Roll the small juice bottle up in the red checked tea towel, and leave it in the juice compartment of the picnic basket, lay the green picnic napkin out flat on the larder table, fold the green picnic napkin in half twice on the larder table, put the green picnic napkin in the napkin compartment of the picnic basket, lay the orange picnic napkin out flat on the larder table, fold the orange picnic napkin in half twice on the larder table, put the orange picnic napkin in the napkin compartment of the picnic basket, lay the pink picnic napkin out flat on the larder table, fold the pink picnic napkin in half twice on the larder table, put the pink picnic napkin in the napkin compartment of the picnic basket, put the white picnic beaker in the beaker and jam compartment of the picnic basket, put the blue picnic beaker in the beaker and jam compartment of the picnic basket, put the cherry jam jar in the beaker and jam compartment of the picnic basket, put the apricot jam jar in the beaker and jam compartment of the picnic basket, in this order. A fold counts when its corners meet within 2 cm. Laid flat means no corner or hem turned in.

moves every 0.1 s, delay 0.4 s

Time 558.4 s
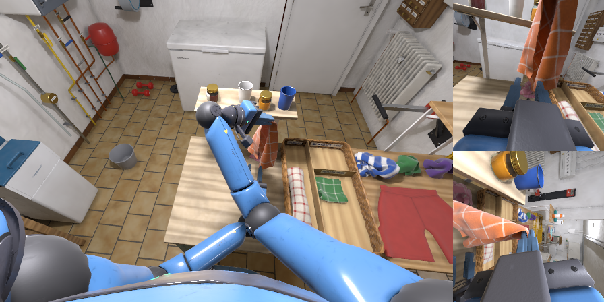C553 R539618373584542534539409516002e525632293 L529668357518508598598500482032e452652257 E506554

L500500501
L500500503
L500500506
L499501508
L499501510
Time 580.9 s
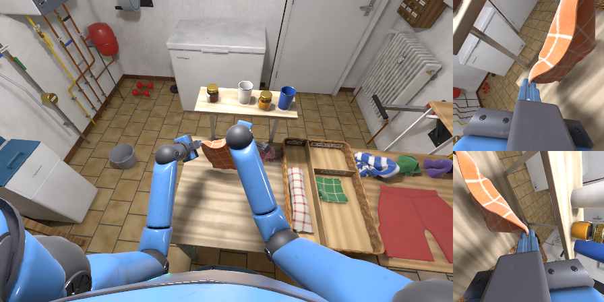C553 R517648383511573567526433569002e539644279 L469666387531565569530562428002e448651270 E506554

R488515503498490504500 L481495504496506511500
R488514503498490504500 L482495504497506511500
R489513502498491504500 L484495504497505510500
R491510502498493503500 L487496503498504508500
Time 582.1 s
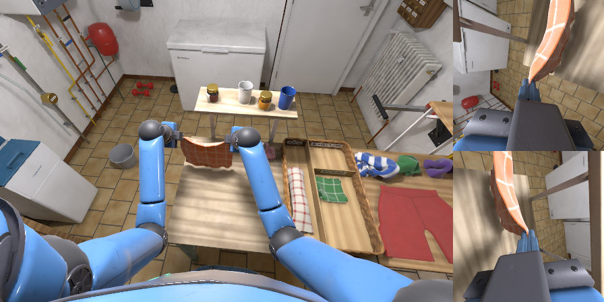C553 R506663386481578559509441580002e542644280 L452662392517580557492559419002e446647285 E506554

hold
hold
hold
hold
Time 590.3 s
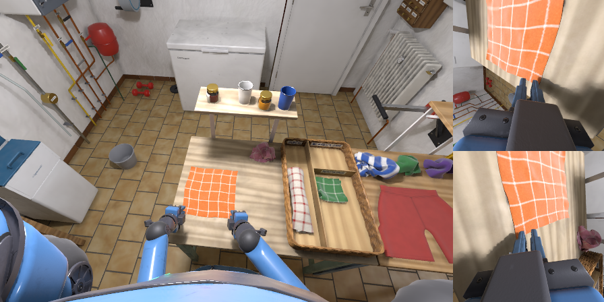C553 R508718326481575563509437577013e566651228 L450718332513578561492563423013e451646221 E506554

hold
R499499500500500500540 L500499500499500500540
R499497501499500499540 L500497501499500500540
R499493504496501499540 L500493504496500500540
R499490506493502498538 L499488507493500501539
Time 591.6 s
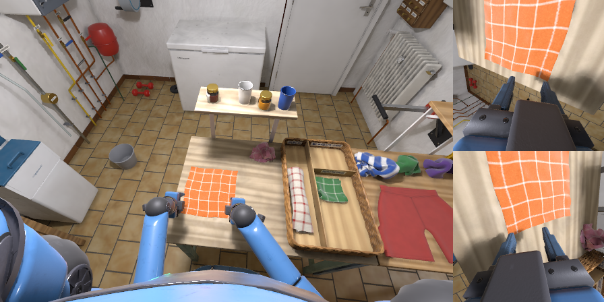C553 R507709333489589544510457590056e558652237 L450709339509590542490542410056e449650232 E506554

R501507525486501496500 L500507525487500502500
R501509524488501497500 L502510523489500502500
R501509520490501498500 L502510519491500502500
R501508515493500498500 L501508515493500501500
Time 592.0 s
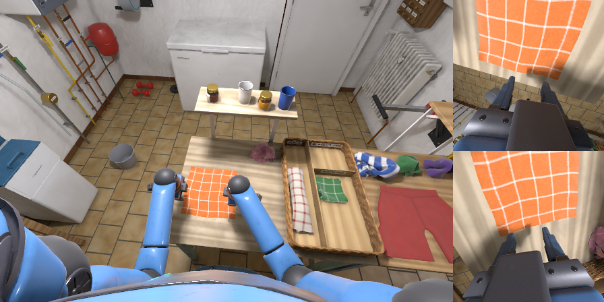C553 R507709343495598520510480598056e547651257 L450709350503598519490519402056e447653256 E506554

R501505508496500498500 L501504508496500500500
R501502503 L501501503
L501500500500500500500
hold
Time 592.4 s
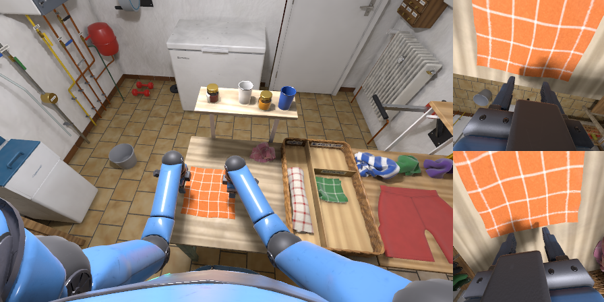C553 R508713353499600502511498599056e540645276 L451713359500600502489502401056e448650276 E506554

hold
hold
hold
R501501500 L500500501
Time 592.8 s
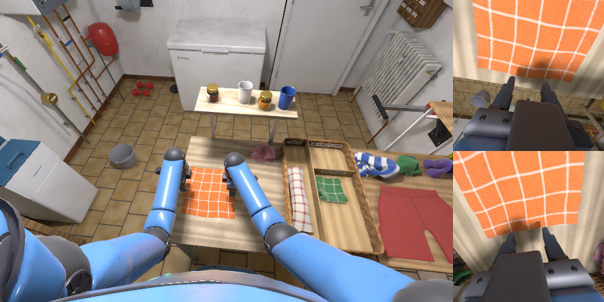C553 R508715355501600500511500599056e538642282 L451714361500600500489500401056e448648282 E506554

R501503499 L500503501
R500505499 L500506500
R500508500 L500509501
R500511501 L500512502
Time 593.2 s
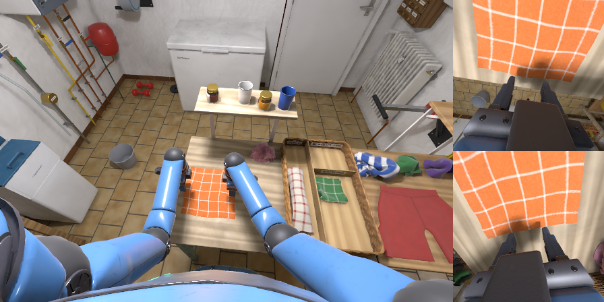C553 R508715355501600500511500599056e538642282 L451714361500600500489500401056e448649281 E506554

R500512501 L501513503
R500512501 L501514502
R500512501 L501514501
R501512501 L500512500
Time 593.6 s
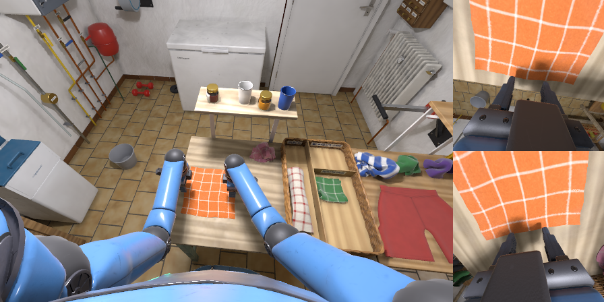C553 R508718355501600500511500599056e538642282 L451717362500600500489500401056e448648283 E506554

R501509500 L500509501
R500506500 L500506501
R500504500 L501503501
R500502500
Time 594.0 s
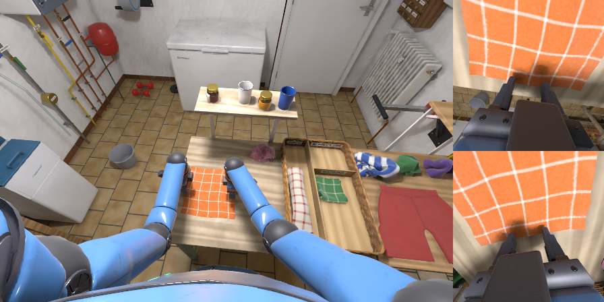C553 R508724355501600500511500599056e537641284 L452724363500600499489499401056e448648284 E506554

hold
L500500499
hold
hold
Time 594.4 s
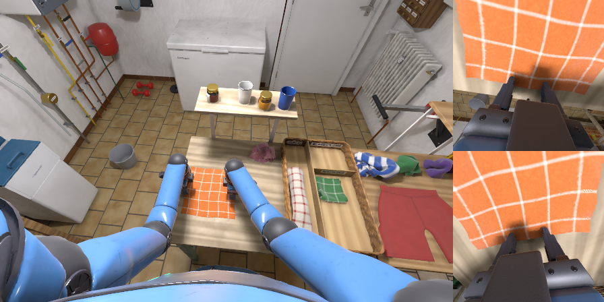C553 R509726355501600500511500599056e537640285 L452726363500600500489500401056e448647286 E506554

R500500500 L500500500
R500503500 L500503500
R500506500 L500505500
R500505500 L500505500
R500504500 L500505499
L500504499
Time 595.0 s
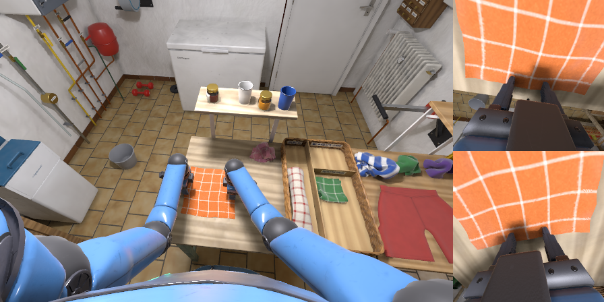C553 R509726355501600500511500599056e537640286 L452726363500600500489500401056e448647286 E506554

hold
hold
hold
hold
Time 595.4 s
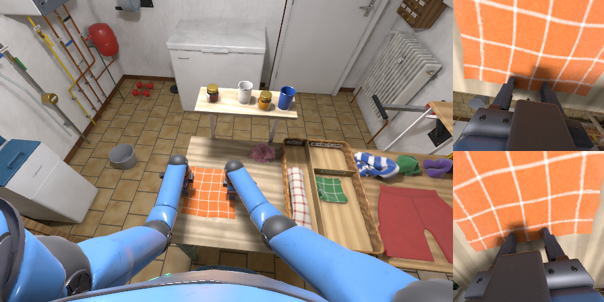C553 R509728356501600500511500599056e536639288 L452727364500600500489500401056e448647287 E506554

hold
hold
hold
R500504499499500501500
hold
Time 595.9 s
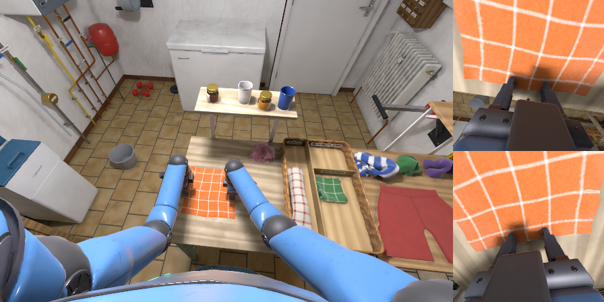C553 R509728356501600500511500599056e536639287 L452727364500600500489500401056e448647287 E506554

hold
R500503499
hold
hold
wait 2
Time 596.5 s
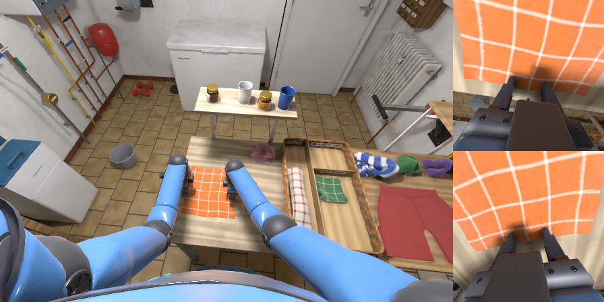C553 R509728356500600500511500599056e537639287 L452727364500600500489500401056e448647287 E506554

R500504500
R500504500500500500500
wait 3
R500503499
hold
hold
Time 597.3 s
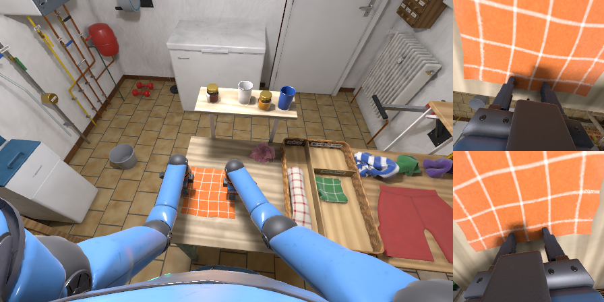C553 R509728356500600500511500599056e537639288 L452727364500600500489500401056e448647287 E506554

R500503500500500500493 L500505500500500500493
L500504500
R500504499
R500504500499500500504
R501504500500500500493 L500504499500500500493
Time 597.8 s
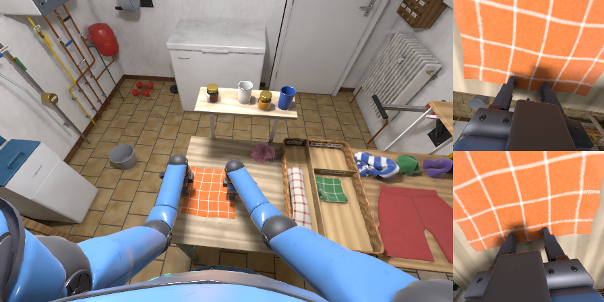C553 R508728356500600500511500599056e537639287 L452727364500600500489500401056e448647287 E506554

hold
R500504499500500500493 L500504500500500500493
R500504499499500500504
R501504499500500500504 L500504500500500500493
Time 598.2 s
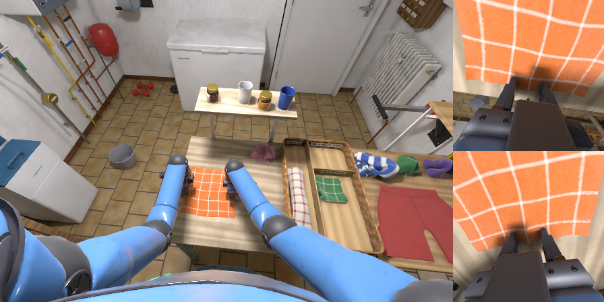C553 R508728356500600500511500599049e537639287 L452727364500600500489500401043e448647287 E506554

R501504500500500500493
L500504499499500500493
hold
L499504500500500500493
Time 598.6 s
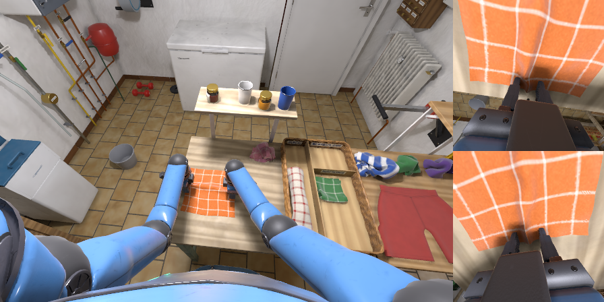C553 R508728356500600500511500599042e536639288 L452727364500600500489500401035e448647287 E506554

R501504499500500500493
L500505499500500500494
R500504499499500499493
L500504499499500500497
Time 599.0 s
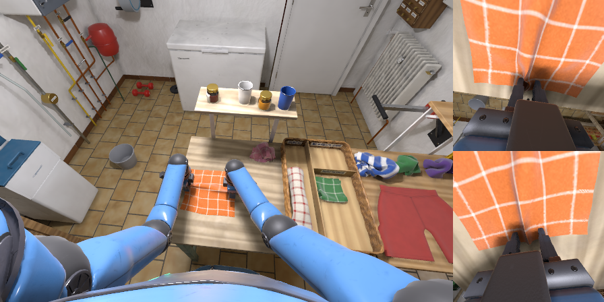C553 R509728356500600500511500599036e537639288 L452727364500600500489500401022e449647287 E506554

R500504500500500500493
L500504499500500500497
R501504499500500500494 L500504499500500500500
R501503499
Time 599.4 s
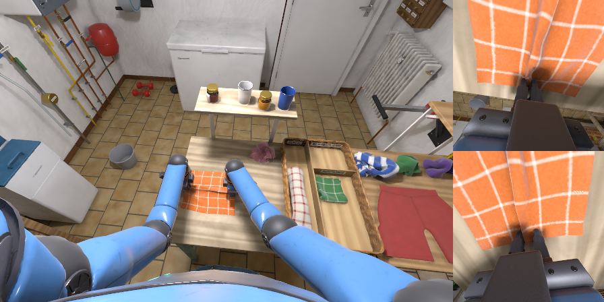C553 R508728356500600500511500599022e536639288 L452727364500600500489501401009e448647287 E506554

R501503499499500500496
R501504500 L500505499
R500504500500500500497 L499505499499500500504
L499504499
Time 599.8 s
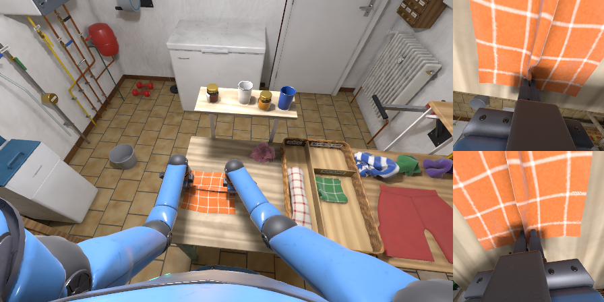C553 R508728356500600500511500599010e536639287 L452727364500600500489500401002e448647287 E506554

hold
hold
hold
R501504499500500500504 L500505499
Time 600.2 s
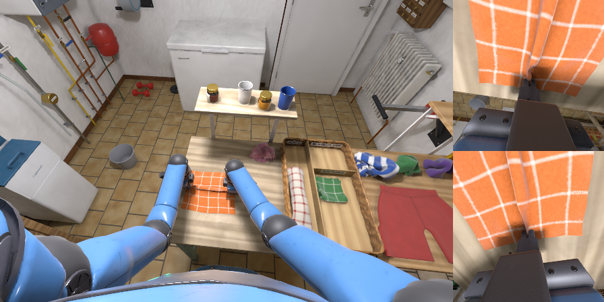C553 R508728356500600500511500599002e536639288 L452727364501600500489500401002e448647287 E506554

hold
hold
L499504499
R500503500
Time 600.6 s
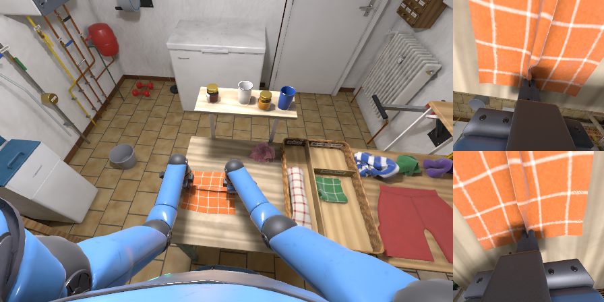C553 R508728356500600500511500599002e536639287 L452727364501600500489500401002e448647287 E506554

hold
hold
hold
hold
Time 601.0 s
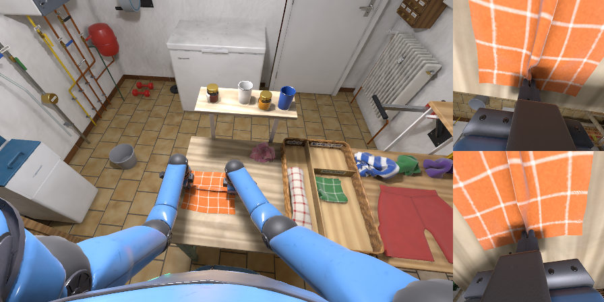C553 R509728356500600501511499599002e537639287 L452727364501600500489500401002e448647287 E506554

L500504499
R501501500 L500502499
R501497500 L500498499
R501492500 L500492499500500500500
R501485500 L499485500
R501480500501500500500 L499480500501500500500
R499478501 L498478500
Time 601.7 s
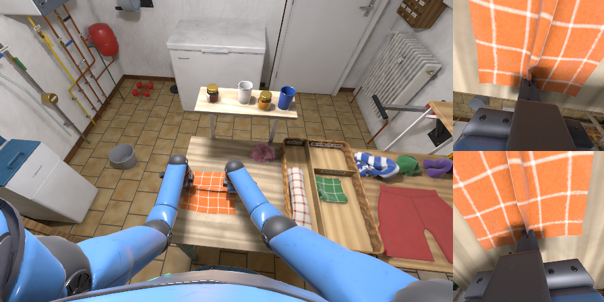C553 R509728356500600500511500599002e537639287 L452727364500600500489500401002e448647287 E506554

R498479501502500500500 L498478500502500500500
R497478503503500501500 L498478502503500500500
R496478504503500501500 L497477502503500500500
R495478505503500501500 L495477503503500500500
